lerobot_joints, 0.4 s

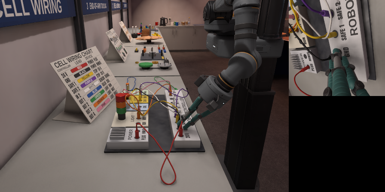R joints -50 -38 66 97 141 -52 32, 338 435 69, 56 -21 -80, -76 -52 -39, 18. Torso joints 858. Base. Camera 459 1173 475, 3 -93 -37, -100 -2 -2
{"j1.pos": -49.8, "j2.pos": -38.5, "j3.pos": 66.2, "j4.pos": 96.9, "j5.pos": 140.5, "j6.pos": -52.1, "j7.pos": 31.6, "grip.pos": 14, "t1.pos": 858.3, "forward.pos": 0.0, "left.pos": 0.0, "turn_left.pos": 0.0}

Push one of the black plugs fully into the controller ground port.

{"j1.pos": -50.1, "j2.pos": -38.5, "j3.pos": 65.6, "j4.pos": 97.3, "j5.pos": 141.0, "j6.pos": -52.3, "j7.pos": 31.4, "grip.pos": 22, "t1.pos": 858.3, "forward.pos": 0.0, "left.pos": 0.0, "turn_left.pos": 0.0}
